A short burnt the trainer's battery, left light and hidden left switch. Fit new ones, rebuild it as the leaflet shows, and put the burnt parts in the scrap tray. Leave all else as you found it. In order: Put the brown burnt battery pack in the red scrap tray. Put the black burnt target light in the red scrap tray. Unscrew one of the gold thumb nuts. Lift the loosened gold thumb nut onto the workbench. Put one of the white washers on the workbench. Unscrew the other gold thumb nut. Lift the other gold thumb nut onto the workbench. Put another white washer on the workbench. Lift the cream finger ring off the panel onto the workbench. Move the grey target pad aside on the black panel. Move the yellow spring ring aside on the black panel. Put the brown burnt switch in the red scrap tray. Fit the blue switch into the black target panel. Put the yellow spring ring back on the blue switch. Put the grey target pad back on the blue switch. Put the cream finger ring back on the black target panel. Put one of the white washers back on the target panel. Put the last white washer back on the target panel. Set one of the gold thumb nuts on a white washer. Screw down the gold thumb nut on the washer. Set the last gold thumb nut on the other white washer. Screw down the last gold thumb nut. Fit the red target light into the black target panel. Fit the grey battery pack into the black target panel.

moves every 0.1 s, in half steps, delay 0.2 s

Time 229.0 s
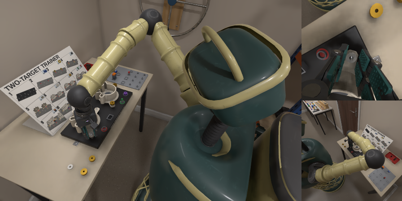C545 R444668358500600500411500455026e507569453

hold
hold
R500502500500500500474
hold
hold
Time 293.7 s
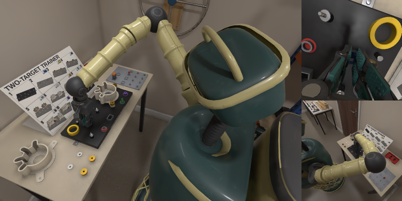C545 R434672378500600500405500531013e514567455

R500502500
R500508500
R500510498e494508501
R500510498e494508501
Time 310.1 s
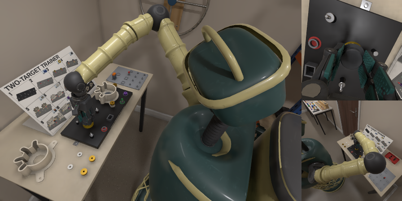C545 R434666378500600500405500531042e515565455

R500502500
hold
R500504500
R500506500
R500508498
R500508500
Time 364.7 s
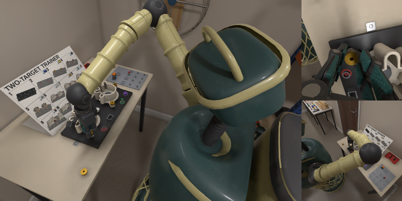C545 R444664358500600499426500567030e511558446

R500502498500402500500e489546527
R500500500500402500500
R500500500500402500500e490544523
R500500498500402500500
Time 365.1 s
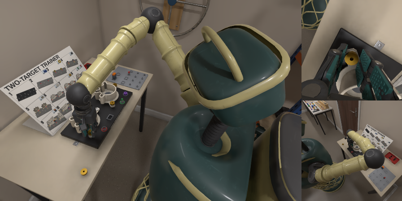C545 R444664358500600500400500498030e508568453

R500502500500402500500e491542519
R500500500500402500500e491544519
R500500500500402500500
R500500498500402500500e492536513
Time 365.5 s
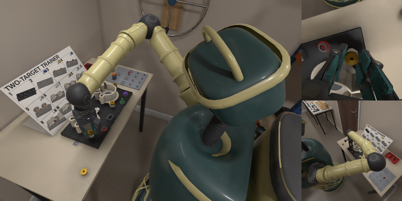C545 R444664358500600500429500430030e506578457

R500500498500402500500
R500502500500402500500e492536511
R500500500500402500500e492540513
R500500500500412500500
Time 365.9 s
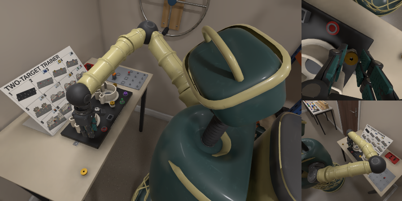C545 R444664358500600500497500400030e505585460

R500500500500428500500e495524505
R500500498500452500500
R500500498500478500500
hold
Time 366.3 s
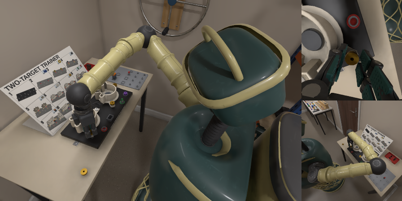C545 R444664358500600500559500419030e503592462

hold
hold
hold
R500500500
R500502500
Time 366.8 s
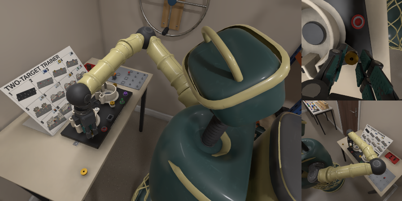C545 R444664358500600500567500426030e503593462

hold
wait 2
R500500500500500500470
hold
hold
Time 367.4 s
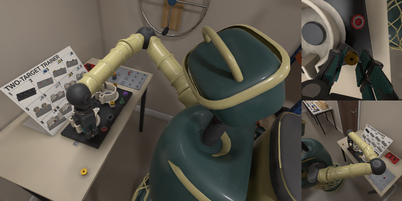C545 R444665358500600500567500425030e503593463

hold
R500500498500508500500
R500500498500524500500
R500500498500538500500e500492498
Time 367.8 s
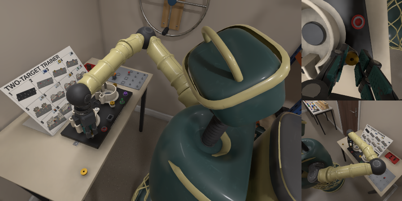C545 R444665358500600500567500425025e503593463

R500500498500550500500
R500500498500566500500e503480494
R500500498500584500500
R500500498500596500500e506468489
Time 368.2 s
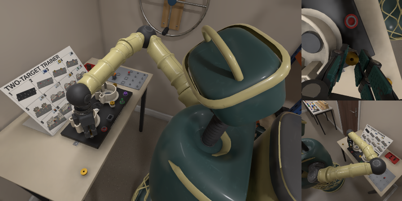C545 R444665358500600500544500410025e503591462

R500500498500598500500
R500500498500598500500e506466487
R500500498500598500500
R500500498500598500500e507464485
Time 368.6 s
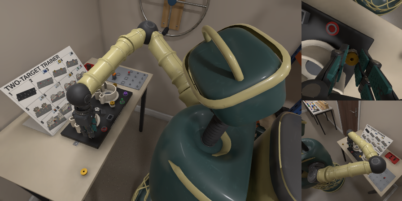C545 R444665358500600500476500403025e505584460

R500500498500598500500
R500500498500598500500e506462479
R500500498500598498500
R500500498500598498500e506458477
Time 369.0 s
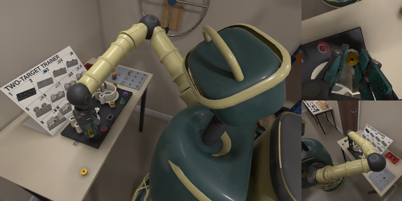C545 R444665358500600500416499446025e507575456

R500500498500598498500e506460477
R500500498500598498500e507456473
R500498498500598498500e510454469
R500498498500600498500e510452467
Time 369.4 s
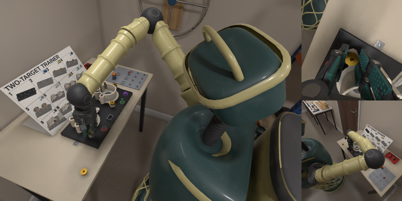C545 R444665358500600499402500518025e509566452

R500498498500600498500e509452463
R500498498500598498500e509450461
R500498498500598498500e510450457
R500498498500598500500
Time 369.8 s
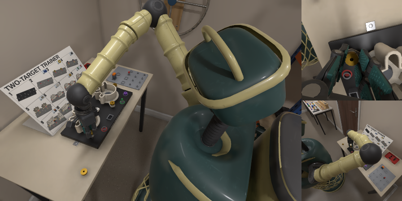C545 R444665358500600500442500581025e511556444

R500498498500598500500e513448450
R500498498500598500500
R502498498500598500500e513448439
R502498498500598500500
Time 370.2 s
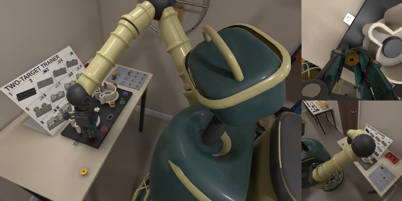C545 R444665358500600500514500599025e514544434

R500498498500598498500e513448427
R500498498500598498500e511452425
R500500498500598500500e512454419
R500500498502598500500e512454413
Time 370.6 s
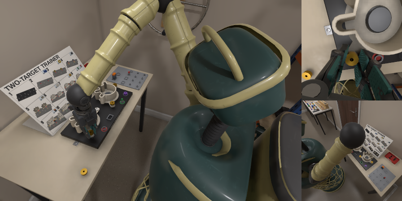C545 R444665359500600500578500563025e516533419

R500500498502598500500
R500498498502598498500e511462406
R500498498502598498500
R500498498500588500500e507476414
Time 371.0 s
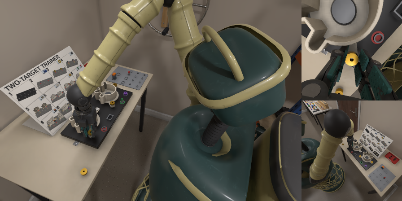C545 R444665359500600499600500492025e519523401

R500498498500572500500
R500498498500548500500
R500498498502520500500e502496480
hold
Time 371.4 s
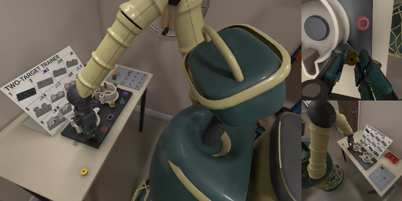C545 R444665359500600499573500432025e521518383

hold
hold
hold
R500498498500500500515
R500498498500500500506
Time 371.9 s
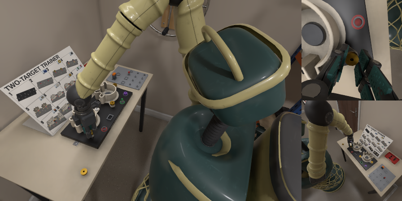C545 R444665359500600500566500425025e521517381

hold
hold
hold
hold
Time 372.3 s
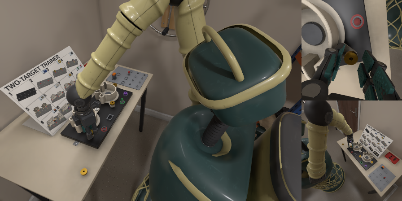C545 R444665358500600500566500425039e521517380

hold
hold
R500500500500486500500
R500500500500462500500
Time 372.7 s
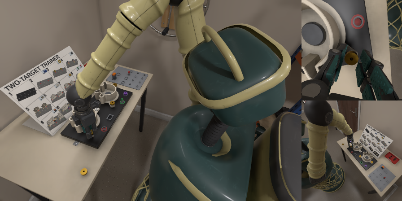C545 R444665358500600500566500425031e521517380

R500500500500436500500e495514560
R500500500500416500500
R500500500500406500500e490530592
R500500500500402500500
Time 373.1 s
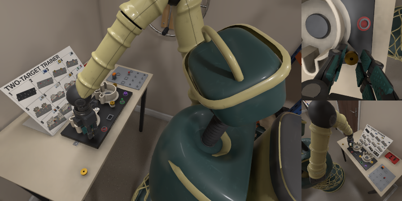C545 R444665358500600500584500446031e520519388

R500500500500402500500e488540591
R500500500500402500500
R500500500500404498500e487548583
R500500500500404498500
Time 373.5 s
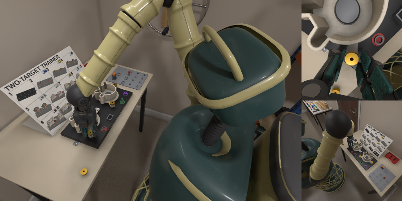C545 R444665358500600500598500518031e518526408

R498502500500402500500e487552575
R500500498500402500500
R500500500500402500500e486554565
R500500500500402500500
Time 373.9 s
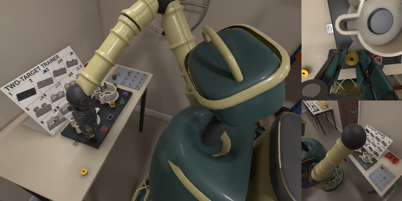C545 R444665358500600500551500586031e515539429

R500502500500402500500e486556554
R500502498500402500500
R500502498500404500500e488554547
R500500498500402500500
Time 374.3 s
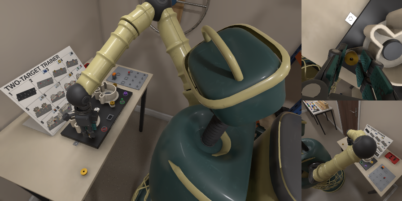C545 R444665358500600500487500599031e512549438

R500500500500402498500e487552536
R500500500500402500500
R500502498500402500500e488548530
R500500498500402500500
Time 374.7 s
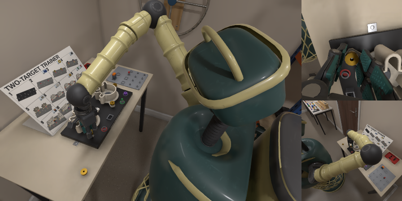C545 R444665358500600500423500564031e510560447

R500500500500402500500e490544525
R500500500500402500500e490546525
R500502500500402500500
R500502500500402500500e491542519
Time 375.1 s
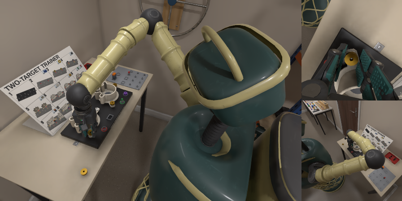C545 R444665358500600500400500493031e508570454

R500500498500402500500
R500500500500402500500e491540515
R500500500500402500500
R500500500500402500500e492538513
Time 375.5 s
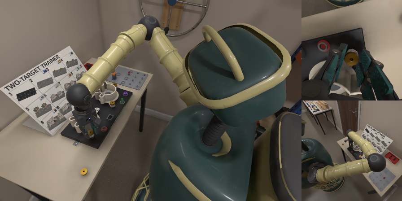C545 R444665358500600500432500426031e506579458

R500500500500402500500
R500500500500402500500e492538511
R500500498500412500500
R500502498500428500500e493526505
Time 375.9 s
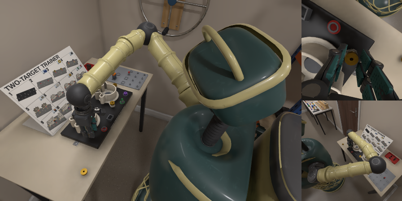C545 R444665358500600500502500400031e504587461

R500500500500442500500
R500502500500456500500
R500502500500472500500
R500502498500488500500
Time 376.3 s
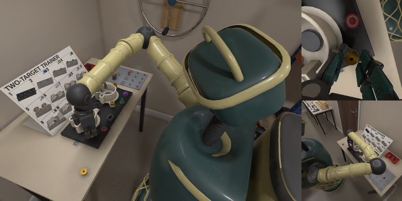C545 R444665358500600500556500417031e503593463

hold
hold
R500498500500500500469
hold
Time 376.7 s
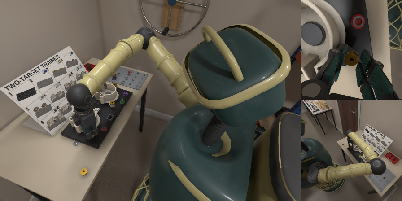C545 R444665358500600500566500425031e503594463

hold
hold
R500500498500502500500e498508502
R500500498500516500500
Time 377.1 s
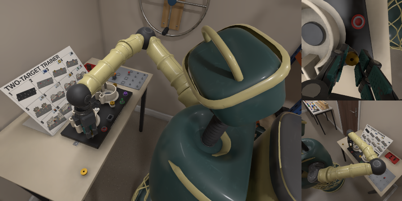C545 R444665358500600500566500425025e503594463

R500500498500530500500
R500500498500544500500e503486496
R500500500500556500500
R500500498500572500500e503478492
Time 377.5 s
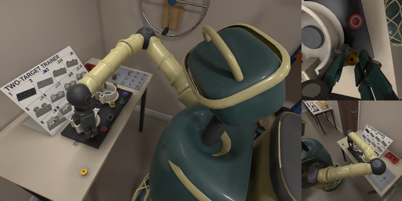C545 R444665358500600500557500418025e503593463

R500500498500588500500
R500500498500594500500e506470491
R500500498500594500500
R500500498500594500500e506468489
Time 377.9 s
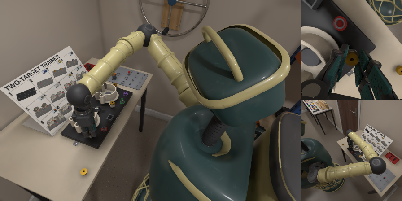C545 R444665358500600500506500400025e504588461

R500500500500596500500
R500500500500596500500e507466485
R500500500500594500500
R500500498500594500500e505462481
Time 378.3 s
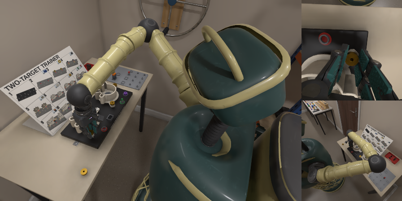C545 R444665358500600500438500422025e506580458

R500500498500594498500
R500500498500596498500e506462479
R500500498500596500500
R500500498500594500500e507458475
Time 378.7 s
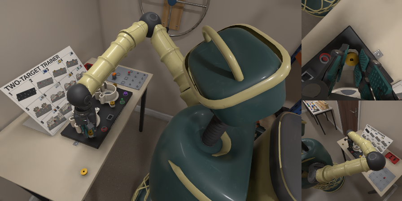C545 R444665358500600499401500483025e507572455

R500500498500592498500
R500500498500578498500e507464475
R500500498502560500500
R500500498500534500500e502486490
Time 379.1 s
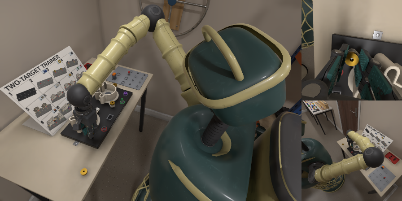C545 R444666358500600499415500553024e509563449

hold
hold
hold
R500500498500520500500
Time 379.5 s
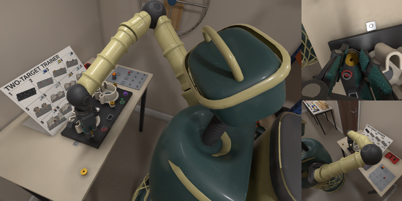C545 R444666358500600500434500575024e510559447

R500500498500546500500e505478483
R500500498500564500500
R500500498500578500500e508462469
R500500498500584500500
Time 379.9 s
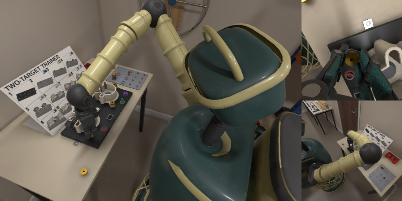C545 R444666358500600500453500588024e511554443

R500500498500582500500e509458461
R500500498500570500500
R500500498500554500500
R500500498500530500500
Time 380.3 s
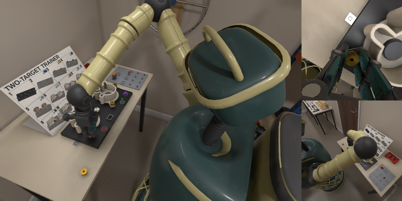C545 R444666358500600500507500600024e513547437

hold
hold
R500500498500520500500e499494492
R500500498500544500500
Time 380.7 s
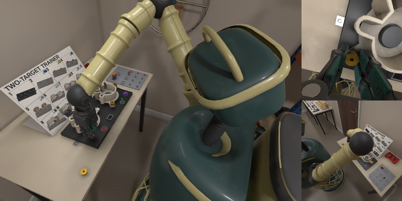C545 R444666358500600500532500595024e514543432

R500500498500564500500e507468461
R500498498500578500500
R500498498500584500500e511456439
R500498498500582500500
